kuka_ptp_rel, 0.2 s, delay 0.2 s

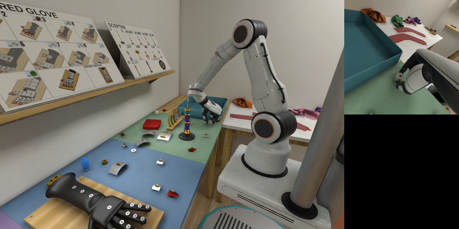R joints 23 21 117 -66 69 134, 441 -332 807, 16 -19 -97, -76 -65 0, 12, tips 21 42 176, 22 90 178, 9 61 94, -14 58 84, -30 58 76. Torso joints 430. Base. Camera 39 668 1281, 55 -75 -37, -81 -59 0

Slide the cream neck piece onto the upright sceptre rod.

PTP_REL {A1 -2.46, A2 -3.77, A3 -0.82, A4 0.75, A5 5.59, A6 -4.09}
GRIP(0.0)
SET_middle({middle_x 0.1, middle_y 0.9, middle_z -0.9})
SET_ring({ring_x -0.1, ring_y 1.4, ring_z 0.3})
